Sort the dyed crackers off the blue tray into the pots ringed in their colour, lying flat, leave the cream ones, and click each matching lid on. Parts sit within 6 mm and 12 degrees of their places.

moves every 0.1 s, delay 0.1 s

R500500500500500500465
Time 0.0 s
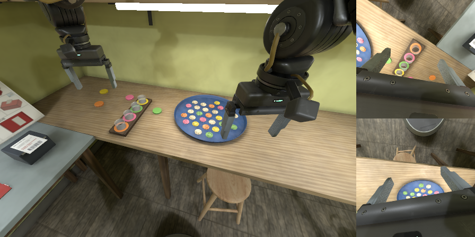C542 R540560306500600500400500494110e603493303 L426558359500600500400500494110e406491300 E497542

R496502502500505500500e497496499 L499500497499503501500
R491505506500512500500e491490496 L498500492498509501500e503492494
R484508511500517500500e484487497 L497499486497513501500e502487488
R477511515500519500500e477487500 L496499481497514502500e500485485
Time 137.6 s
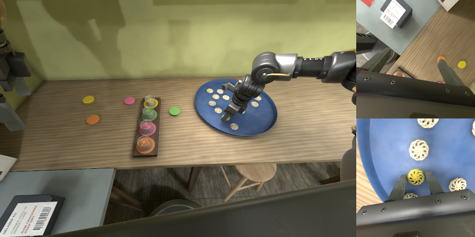C551 R558632360487598511563499578039e617541324 L409555304474595485450500587110e392470263 E491552

hold
R499494500
R497483500
R490472502
R478466505
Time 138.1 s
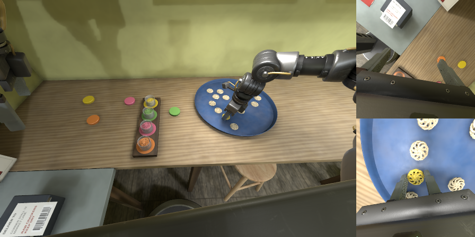C551 R558629360487598511563499578039e616540324 L409555304474595485450500587110e392470263 E491552

R465469508499500500500
R454477510
R449487512
R447494512
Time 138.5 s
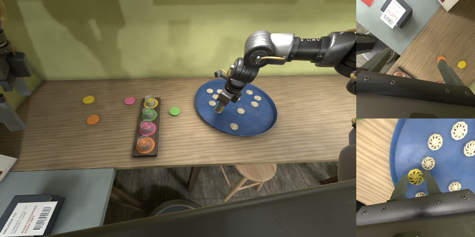C551 R544616364486598511563500578039e606533330 L409555304474595485450500587110e392470264 E491552

R446498512
R445499512
R445500512
R445500512
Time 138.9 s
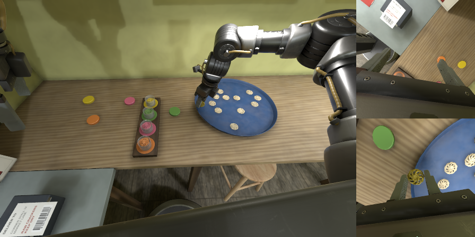C551 R522615369487599510563500578039e585532338 L409555304474595485450500587110e392470263 E491552

R445500513
R446499512
R446499512
R446500512
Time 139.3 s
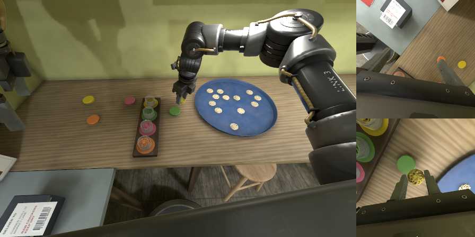C551 R501615373487599510563500578039e561533341 L409555304474595485450500587110e392470263 E491552

R446500512
R446500512
R449501512
R456503511
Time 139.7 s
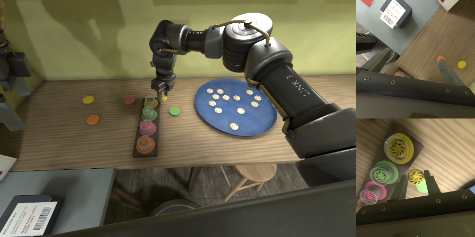C551 R475615379487599510563501578039e534535338 L409555304474595485450500587110e392470263 E491552

R466504508
R479507505
R491507504
R497505503
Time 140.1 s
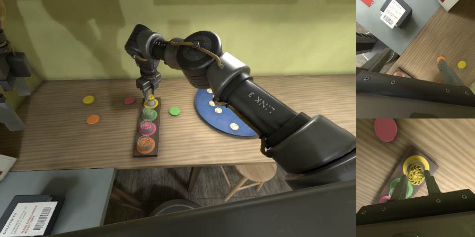C551 R461617382487599510563500578039e511541328 L409555304475596485450500587110e393470264 E491552

hold
hold
hold
R500499500500500500535
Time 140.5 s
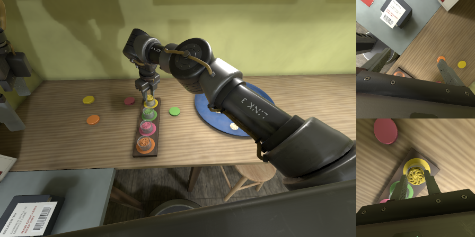C551 R460618383487599511563500578039e508543326 L409555304474595485450500587110e392470263 E491552

R501499500
hold
hold
hold
